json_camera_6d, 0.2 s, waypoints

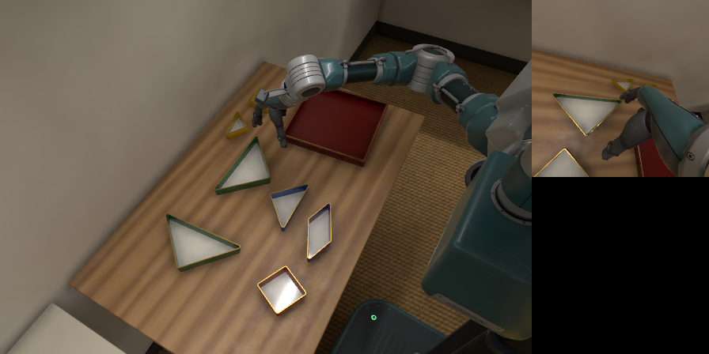R 11 -115 1032, -1 76 65, -57 -54 62, 96, tips 15 -12 123, 24 105 124, 6 106 125, -10 40 67, -22 39 60. Camera 908, -3 -59 -81
{"arm": {"position": [0.011, -0.115, 1.032], "rotation": [-0.822, 0.360, -0.441, -0.569, -0.539, 0.621], "gripper": 0.096, "thumb": [0.015, -0.012, 0.123], "index": [0.024, 0.105, 0.124], "middle": [0.006, 0.106, 0.125], "ring": [-0.010, 0.040, 0.067], "little": [-0.022, 0.039, 0.060]}}

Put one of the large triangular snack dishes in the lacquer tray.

{"arm": {"position": [-0.013, -0.090, 1.004], "rotation": [-0.877, 0.325, -0.354, -0.480, -0.575, 0.662], "gripper": 0.096, "thumb": [0.015, -0.012, 0.123], "index": [0.023, 0.106, 0.124], "middle": [0.006, 0.106, 0.125], "ring": [-0.010, 0.040, 0.067], "little": [-0.021, 0.039, 0.059]}}
